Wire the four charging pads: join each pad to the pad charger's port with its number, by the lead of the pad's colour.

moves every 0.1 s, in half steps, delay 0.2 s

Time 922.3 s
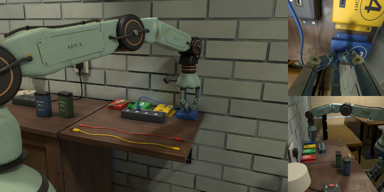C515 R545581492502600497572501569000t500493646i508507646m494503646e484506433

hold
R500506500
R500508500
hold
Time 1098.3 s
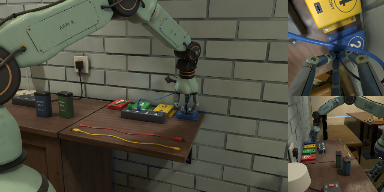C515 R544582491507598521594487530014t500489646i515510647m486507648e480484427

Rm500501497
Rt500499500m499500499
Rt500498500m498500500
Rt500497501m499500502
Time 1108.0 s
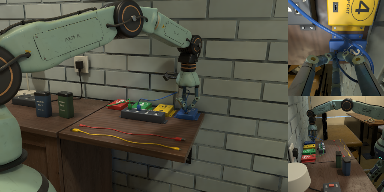C515 R544579493501600504578496562006t500489647i509505646m490505647e482497432

R500502500
R501502498t500499500i498499500m505497499
R501504498t500505497i495496497m506496496
Rt500508496i491494495m510494494
hold
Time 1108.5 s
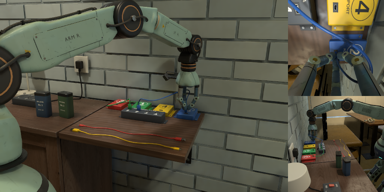C515 R544578493502600504578496562003t500490647i509505647m493504648e482497431

hold
hold
R503504500
R504506498
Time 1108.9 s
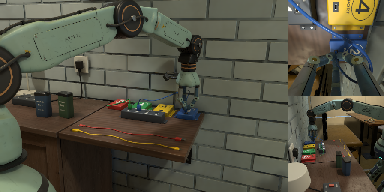C515 R544579492502600504578496562002t500491647i508505647m493504647e482497431

R504506498
R504506498
hold
hold
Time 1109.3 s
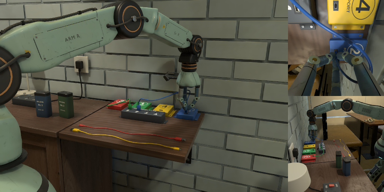C515 R545579492502600504578496562001t500491647i508505647m494503647e483497431

hold
hold
R500508500
hold
hold
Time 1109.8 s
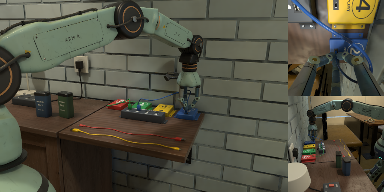C515 R545579492502600504578496562001t500491647i508505647m494503647e483497431

hold
hold
hold
hold
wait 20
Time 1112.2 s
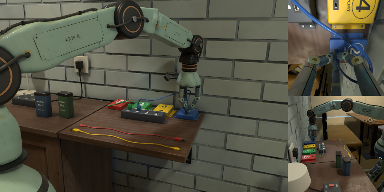C515 R545579492502600504578496562001t500491647i508505647m494503647e483497431

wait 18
R500510500
R500512500
hold
hold
hold
hold
hold
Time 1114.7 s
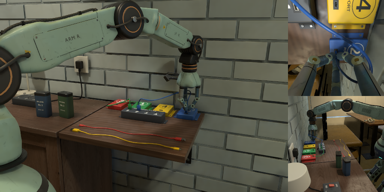C515 R545579492502600504578496562001t500491647i508505647m494503647e483497431

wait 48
R499512502
R499514502
hold
R500514500
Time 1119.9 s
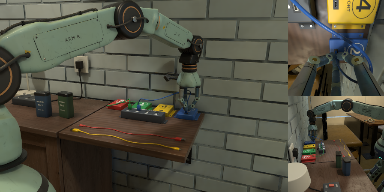C515 R545579492502600504578496562001t500491647i508505647m494503647e483498431

hold
R500514500
hold
hold
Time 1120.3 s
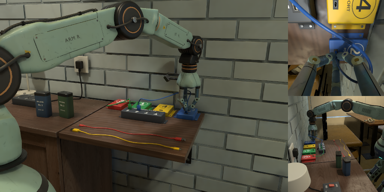C515 R545579492502600504578496562001t500491647i508505647m494503647e483498431

R497516500
R497518500
hold
hold
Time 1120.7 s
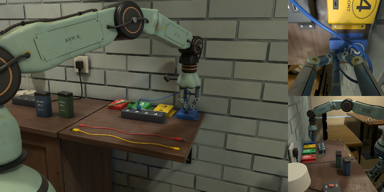C515 R545580492502600504578496562001t500491647i508505647m494503647e483498432

R500514500
hold
hold
R500512500t500505497i494496496m506497496
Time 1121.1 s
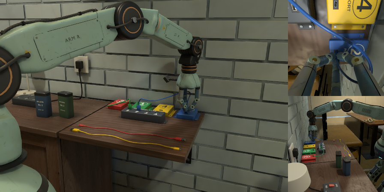C515 R545580492502600504578496562001t500491647i508505647m494503647e483498432

R498508499t500496499i503501499m497502499
R497504500t500486500i512506500m487508500
R499500502t500483500i515507500m483510500
Rt500486501i514507501m485509501
Ri507504500m492505500
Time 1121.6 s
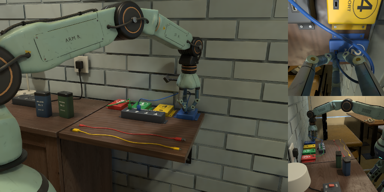C515 R545581492501600504578497562015t500483646i513508646m488507646e483498432

Rt500498500
Rm499500500
R500498500
R500488500
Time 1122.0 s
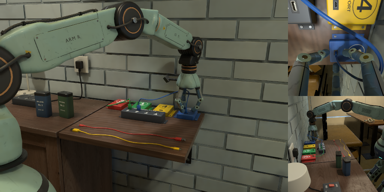C515 R545580492501600504578497562037t500473647i523513646m477513646e483498432

R499476502
R498462503
R495450504
R494446501
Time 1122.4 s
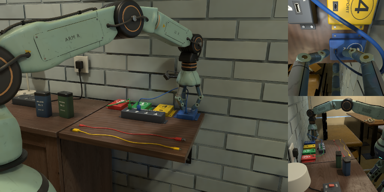C515 R545575493502600504578496562037t500474647i523513646m477513647e482496431

R495444496501500498500i501501501
R498446496504500498500
R497442498506500499500
R498438499507500497500i502504500
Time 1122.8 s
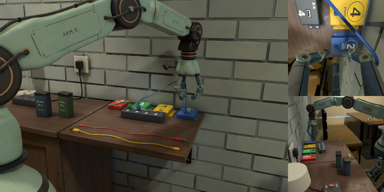C515 R544565492502600504578496562035t500474647i521510646m477513647e480489430

R499442494507502497500i502504500
R499454492i500501500
R499460492503500500500
R497468493i500499500
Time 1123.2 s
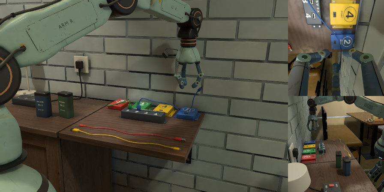C515 R543552491504600508579492561038t500473647i523514647m477513647e478481427

R498478496503500500500
R500488497
hold
hold
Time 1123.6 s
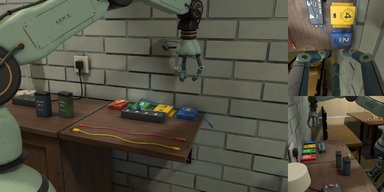C515 R543547490504599510578490561038t500473647i523513647m477513647e477477425

hold
hold
hold
R502502501t500501500i499499500m501500500
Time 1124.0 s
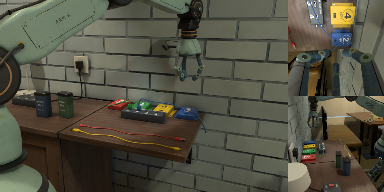C515 R543547490504599510578490561037t500473647i523513647m477513647e477477425

R511514495500502500500t500505500i495497500m504498500
R520530490501506498500
R532552483503512500500t500505500i495497500m504498500
R538566481503514500500t500505500i496498500m504497500
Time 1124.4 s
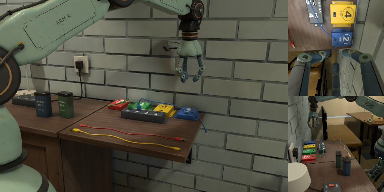C515 R545551489505599510580490560031t500477647i520511647m479512647e478478425

R537574483504514498500t500501499i498499499m501499499
R532576483502514497500t500505498i493496497m507496497
R525572486501510498500t500501500i499499500m502499500
R521566491t500505499i494497498m506497498
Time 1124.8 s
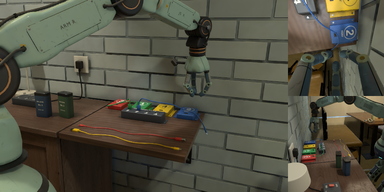C515 R553566485507599512586488550022t500481646i516509646m483510646e483485424

R515550496t500509496i489494494m511494494
R510536497t500499501i501501501m499501501
R504520498i505503503
hold
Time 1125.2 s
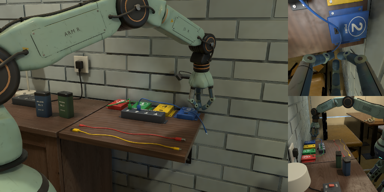C515 R557578484507599512586488549005t500488644i508505643m491505642e486492425

hold
hold
R502510504496500502500
R506522509492502504500
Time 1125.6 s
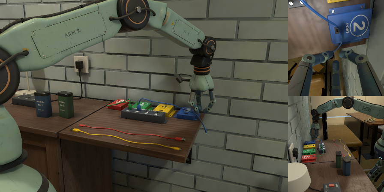C515 R557579483507599512586488549020t500482647i515509647m485509646e486492425

R506528509491502506500
R503526507491500506500
R500526503
R500526500
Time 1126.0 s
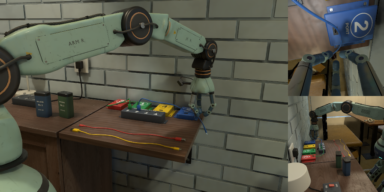C515 R558584485503600505587494549020t500482647i515509647m485509646e489505427

R500514500
hold
R500500500
hold
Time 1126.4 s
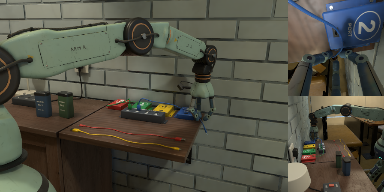C515 R558587485503600505587495549020t500482647i515509647m485509646e490508428

R500500500t500505500i495497500m504498500
hold
Rt500505500i495497500m504498500
Rt500505500i495497499m504497500
Rt500505500i495497499m504497500
Rt500505500i495497500m504497500
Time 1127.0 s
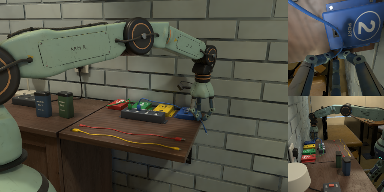C515 R558587485503600505587495549010t500487647i511506647m488507646e490508428

Rt500506500i495497500m504498500
Rt500507499i494496499m504498500
Rt500508499i497498499m505498500
Rt500509498i498498498m505497500
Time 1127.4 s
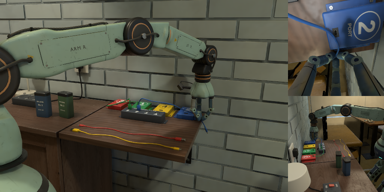C515 R558587485503600505587495549003t500491648i508505648m492504647e490508428

Rt500504498m505497500
Rt500506497i495495497m503497498
Rt500510495i490491495m507495495
Rt500512494i488491493m509494493
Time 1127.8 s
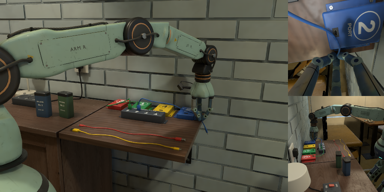C515 R558587485503600505587495549000t500493649i508507649m495504648e490508428

Rm509494494
hold
hold
R502490497
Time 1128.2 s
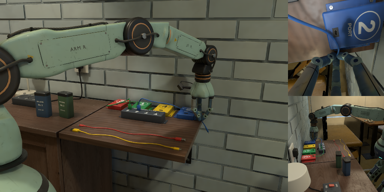C515 R558587485503600505587495549000t500493649i507506648m495503647e490508428

R505482494
R508480486500498500500t500511495
R510484480500494500500
R510490473500486500500
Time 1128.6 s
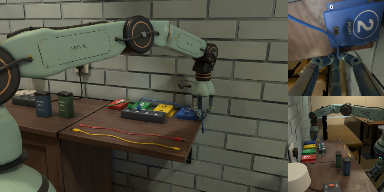C515 R558585484503600505587495549000t500494649i507506648m495503647e490506427

R509498464500482500500
R506502457500480500500
R503502455498480499500
R502502457498480499500
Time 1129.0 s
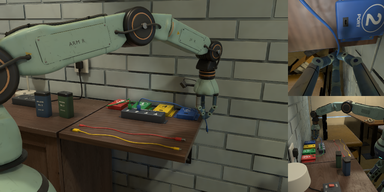C515 R560583477503600505581495558000t500494649i507506648m495503647e491498423

R500504463499480502500
R498510462499480502500
R498514462500482500500
R497518466500484500500
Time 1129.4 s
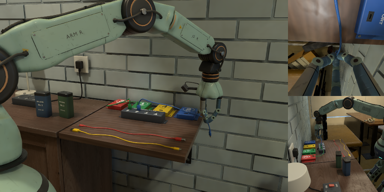C515 R560584468502600505571495570000t500494649i507506648m495503647e491492420

R498518472499484502500
R498516479499488502500
R499512484500492500500
R500506493
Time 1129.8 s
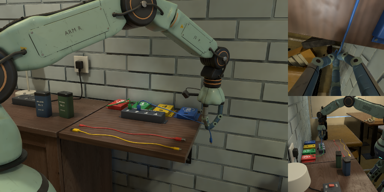C515 R560588461501600505562495579000t500494649i507506648m495503647e491489418

hold
hold
hold
hold
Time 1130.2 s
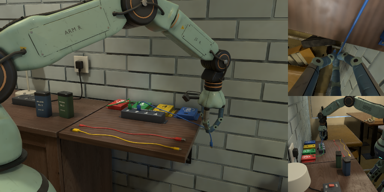C515 R560589460501600505560495580000t500494649i507506648m495503647e491489417

hold
hold
hold
hold
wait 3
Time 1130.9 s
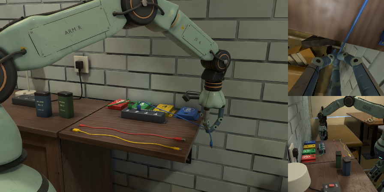C515 R560589460501600505560495580000t500494649i507506648m495503647e491489417

hold
hold
hold
hold
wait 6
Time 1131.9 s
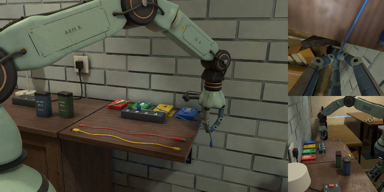C515 R560589460501600505560495580000t500494649i507506648m495503647e491489417

hold
hold
hold
hold
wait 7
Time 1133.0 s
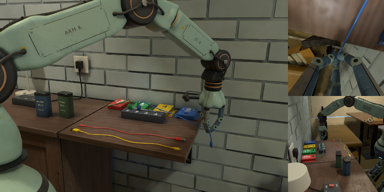C515 R560589460501600505560495580000t500494649i507506648m495503647e491489417

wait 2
Rt500507496i492493495m506496496
Rt500498497i500497497m498501498
Rt500489499i507501498m492505499
Rt500489499i508503499m490506500
Rt500490499i508503499m491505501
Rt500496499i504502500
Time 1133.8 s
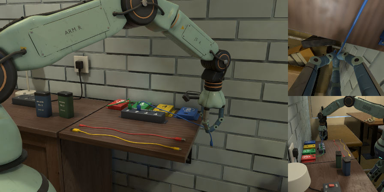C515 R560589460501600505560495580007t500488647i510506647m492505646e491489417

hold
Rt500501500
hold
hold
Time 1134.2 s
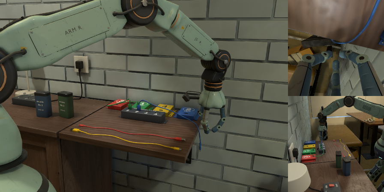C515 R560589460501600505560495580020t500482646i516509646m485509647e491489417

hold
hold
hold
hold
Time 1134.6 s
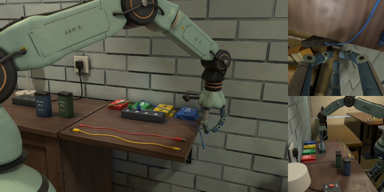C515 R560589460501600505560495580020t500482647i516509646m485509647e491489417

hold
hold
hold
hold
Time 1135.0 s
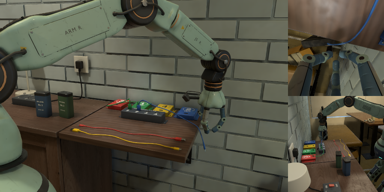C515 R560589460501600505560495580020t500482647i516509646m485509647e491489417

hold
hold
hold
hold
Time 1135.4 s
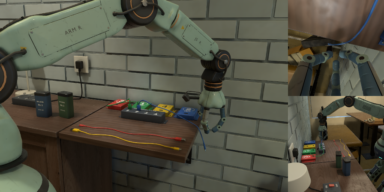C515 R560589460501600505560495580020t500482647i516509646m485509647e491489417

hold
hold
hold
hold
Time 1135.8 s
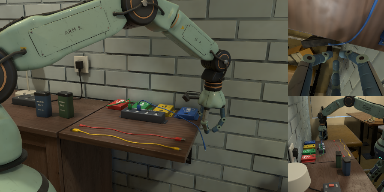C515 R560589460501600505560495580020t500482647i516509646m485509647e491489417

hold
R498504499499504504500
R498508499497510508500
R500512497493518510500
R499514494491522513500
R500516493492524514500
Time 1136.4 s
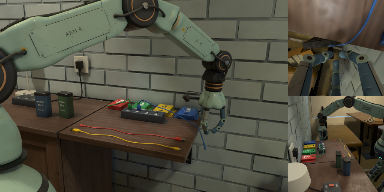C515 R559590459497600504564499577020t500482647i516509646m485509647e493493418

R500518493492524514500
R500518493492524514500
R500518493492524514500
R500518493492522514500
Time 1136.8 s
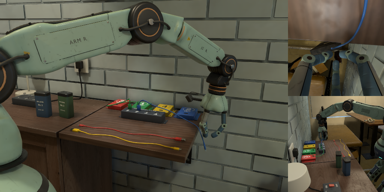C515 R559594458487599499577511563020t500482647i516509646m485509647e497505417

R499516494493520513500
R500514497496514509500
R500510497495510506500
R500506497498506503500
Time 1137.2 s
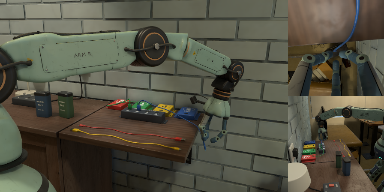C515 R559597456477597496584522549020t500482647i516509646m485509647e500519416

hold
hold
hold
R500504500
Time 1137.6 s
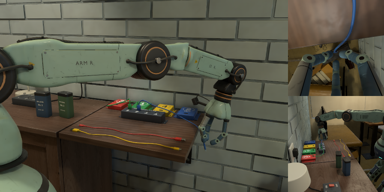C515 R559598456475597496585524546020t500482647i516509646m485509647e501523415

R498508499500498500500
R496512499
R496516499501498498500
R496518499501498498500
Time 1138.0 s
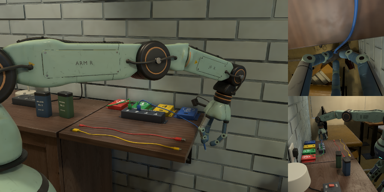C515 R558600456475597496585524547020t500482647i516509646m485509647e500522416

R496516499500498500500
R497512500500498500500
R500508500
R500504500
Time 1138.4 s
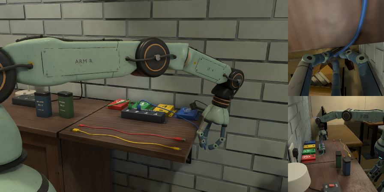C515 R557603456475597496584524548020t500482647i516509646m485509647e500521416

hold
hold
Rt500505500i496498500m505497500
hold
Rt500505500i496498500
